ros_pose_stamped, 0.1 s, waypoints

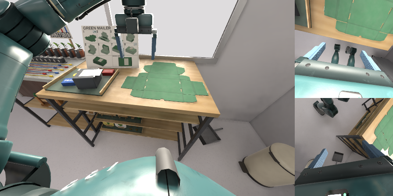R 320 -446 145, 10 45 -89, 51 74 43, 110. L 489 104 233, 0 0 -100, 0 -100 0, 110. Base. Head 8 43. Camera 111 12 369, 72 10 -68, 14 -99 0
right_pose: {position: {x: 0.3202, y: -0.4456, z: 0.1448}, orientation: {x: -0.269, y: -0.934, z: -0.236, w: 0.015}}
right_gripper: {position: 0.1100}
left_pose: {position: {x: 0.4894, y: 0.1041, z: 0.2327}, orientation: {x: 1.000, y: 0.000, z: 0.000, w: 0.000}}
left_gripper: {position: 0.1100}
base: {forward: 0.0000, left: 0.0000, turn_left: 0.000}
head: {pan: 0.141, tilt: 0.750}

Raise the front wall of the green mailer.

right_pose: {position: {x: 0.3577, y: -0.4273, z: 0.1296}, orientation: {x: -0.270, y: -0.932, z: -0.242, w: 0.015}}
left_pose: {position: {x: 0.4895, y: 0.1041, z: 0.2325}, orientation: {x: 1.000, y: 0.000, z: 0.000, w: 0.000}}
base: {forward: -0.0003, left: 0.0004, turn_left: 0.000}
head: {pan: 0.122, tilt: 0.736}
